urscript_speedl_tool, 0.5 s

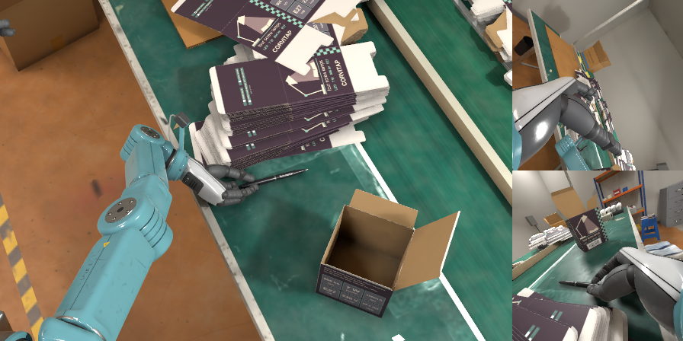R -14 1279 704, 83 47 30, 35 0 -94, 0, tips 16 37 124, 16 57 125, 6 44 65. L -424 918 752, 98 -17 -12, -17 -27 -95, 96, tips 15 12 123, 21 -106 124, 4 -106 125. Camera 1289, 0 87 50, 100 0 0

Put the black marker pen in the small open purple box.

speedl(in_tool([0.014, 0.001, -0.008, 0.02, -0.06, -0.03]), a=5) # right
rq_move(255) # right
set_thumb([0.001, 0.002, -0.001]) # right
set_index([0.001, -0.002, -0.001]) # right
set_middle([0.000, 0.002, -0.002]) # right
speedl(in_tool([0.000, 0.000, 0.000, 0.00, 0.00, 0.00]), a=5) # left
rq_move(0) # left
set_thumb([0.000, 0.000, 0.000]) # left
set_index([0.000, 0.000, 0.000]) # left
set_middle([0.000, 0.000, 0.000]) # left
